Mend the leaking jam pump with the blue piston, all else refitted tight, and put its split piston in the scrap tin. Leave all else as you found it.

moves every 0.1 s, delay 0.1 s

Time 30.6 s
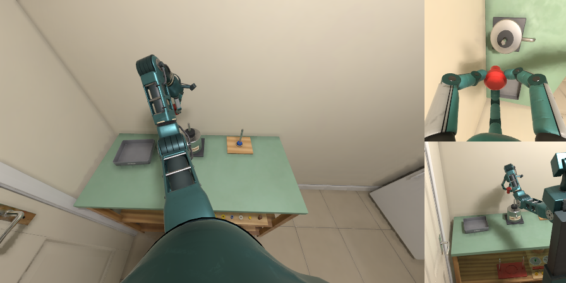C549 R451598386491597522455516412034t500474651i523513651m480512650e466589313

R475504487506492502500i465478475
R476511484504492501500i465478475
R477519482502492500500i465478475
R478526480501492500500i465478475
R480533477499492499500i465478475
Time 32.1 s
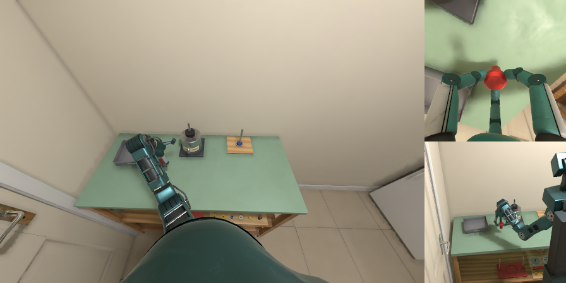C549 R431655344499600502493502400034t500474651i523513651m480512650e465629280

R501523496499499499500i466477475m531481479
R500519500i466477475m531481479
R500516500t500523489i473482483m524485485
R500509500t500508497i490493496m509495496
R500503500500501500500t500499500i500500501m500500501
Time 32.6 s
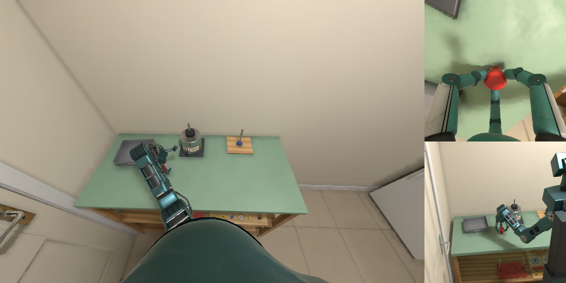C549 R432666342500600500495500400035t500474651i523514651m480512650e468633276

Rt500499500i501500500m499500500
Rt500499500i501501500m499501500
Rt500499499i501501499m499501499
Rt500494500i504503500m494504500
Rt500490501i508505500m489506501
Rt500492501m491505502
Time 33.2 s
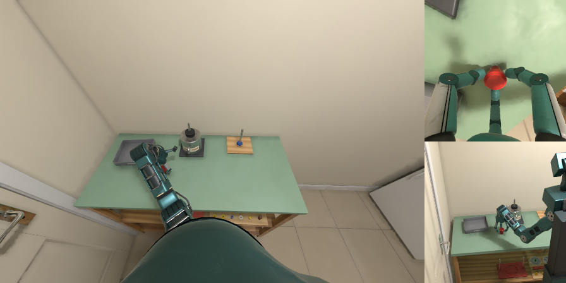C549 R432666342500600500494500400046t500468651i528516652m475515650e468633276

Ri504502501m494503502
R500498500
R500490500
R501479501t500497500i503502500m497502500
R503467504500502500500t500496501m496502500
